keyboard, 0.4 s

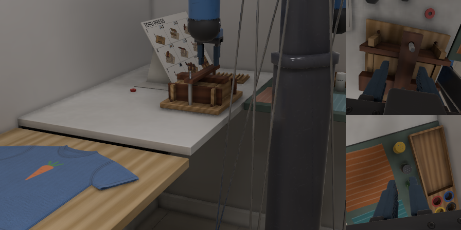R 477 267 1816, -3 96 29, 53 -23 81, 22. L 127 368 1723, 1 100 1, 90 0 -43, 50. Base. Camera 506, 0 32 95, 100 1 0

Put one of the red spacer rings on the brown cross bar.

L> a83 f3 w17 i2 q3 l1 z3
